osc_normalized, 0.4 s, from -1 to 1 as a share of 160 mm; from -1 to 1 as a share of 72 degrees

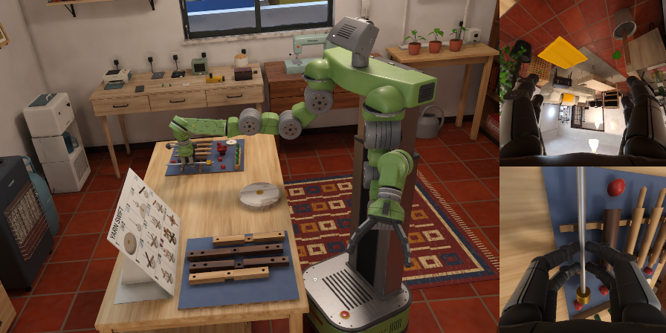R 587 -544 47, -14 -31 -94, -40 -85 35, 4, tips 18 -10 147, 18 10 146, -18 10 146, -18 -10 146. L 395 575 245, 54 47 -70, -65 76 0, 126, tips 18 74 147, 18 -74 147, -18 -74 147, -18 74 147. Base. Camera 1011 1240 1032, -33 -80 -50, -91 42 -7

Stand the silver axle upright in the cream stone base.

[0.001, 0.002, 0.058, 0.004, -0.002, 0.001, 1.00, 0.000, 0.000, 0.000, 0.000, 0.000, 0.000, 0.000, 0.000, 0.000, 0.000, 0.000, 0.000, 0.000, 0.000, 0.000, 0.000, 0.000, 0.000, -1.00, 0.000, 0.000, 0.000, 0.000, 0.000, 0.000, 0.000, 0.000, 0.000, 0.000, 0.000, 0.000, 0.000, 0.000, 0.000]
